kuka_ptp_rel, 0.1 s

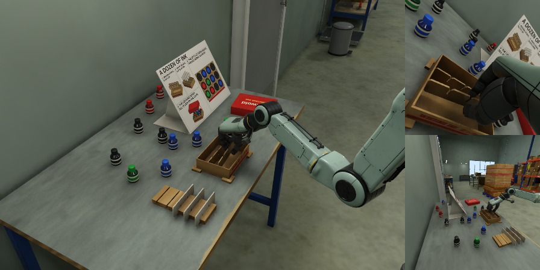R joints -18 10 93 6 -59 -20, 637 216 66, 18 -5 -98, 81 57 12, 5, tips 19 40 148, 21 73 150, 7 55 101, -14 49 80. Torso joints 780. Base. Camera -360 581 842, 80 -21 -56, -26 -97 -1

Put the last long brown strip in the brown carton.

PTP_REL {A1 -0.02, A2 0.08, A3 -0.17, A4 -0.02, A5 0.06, A6 0.01}
GRIP(3.9)
SET_middle({middle_x 0.9, middle_y -0.9, middle_z -2.0})
